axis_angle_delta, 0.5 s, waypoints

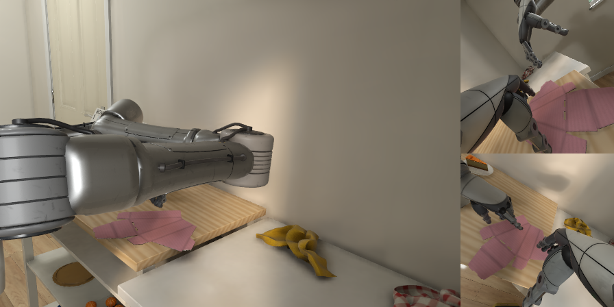R 546 59 143, -24 18 -95, 89 -34 -29, 104, tips 9 -10 133, 25 112 135, 7 113 135, -11 113 131. L 673 167 62, -2 -34 -94, 7 94 -34, 74, tips 9 10 133, 16 -112 134, 6 -47 80, -11 -43 71. Base. Camera -103 -596 527, 84 48 -27, 51 -86 6

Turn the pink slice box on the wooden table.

right position: 0.3 1.9 -1.1; rotation: -0.62 -0.78 -0.09 15.4; thumb: 0.0 0.0 0.0; index: 0.0 0.0 0.0
left position: 0.0 0.0 0.0; gripper: 7.3; thumb: 0.0 0.0 0.0; index: 0.0 0.1 0.0; middle: 0.0 0.0 0.0; ring: 0.0 0.0 0.0
base: 0.0 0.0 0.0
